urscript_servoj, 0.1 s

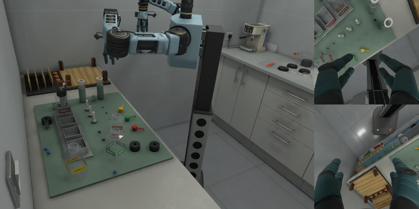R joints 155 85 -130 126 -71 107 133, 339 -333 379, 0 0 -100, 0 100 0, 112, tips 19 -66 131, 19 66 131, -19 66 131, -19 -66 131. L joints 92 40 -80 113 -85 100 -17, 415 111 317, 1 0 -100, -1 -100 0, 57, tips 19 35 131, 19 -38 131, -19 -38 131, -19 38 131. Torso joints 831. Base. Camera 28 1306 736, 9 -87 -48, -99 -14 6
servoj([2.7075, 1.4829, -2.2682, 2.2073, -1.2329, 1.8654, 2.3132]) # right
rq_move(0) # right
set_thumb([0.019, -0.066, 0.131]) # right
set_index([0.019, 0.066, 0.131]) # right
set_middle([-0.019, 0.066, 0.131]) # right
set_ring([-0.019, -0.066, 0.131]) # right
servoj([1.6068, 0.7008, -1.3931, 1.9700, -1.4755, 1.7375, -0.2990]) # left
rq_move(125) # left
set_thumb([0.019, 0.035, 0.131]) # left
set_index([0.019, -0.038, 0.131]) # left
set_middle([-0.019, -0.038, 0.131]) # left
set_ring([-0.019, 0.038, 0.131]) # left
set_torso([0.831])
set_base([0.000, 0.000, 0.0000])

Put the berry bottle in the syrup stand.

servoj([2.7072, 1.4808, -2.2682, 2.2080, -1.2332, 1.8651, 2.3148]) # right
servoj([1.5579, 0.9667, -1.3843, 2.1553, -1.4819, 1.7236, -0.3851]) # left
rq_move(159) # left
set_thumb([0.019, 0.029, 0.131]) # left
set_index([0.019, -0.030, 0.131]) # left
set_middle([-0.019, -0.030, 0.131]) # left
set_ring([-0.019, 0.030, 0.131]) # left
set_base([0.000, 0.000, 0.0002])
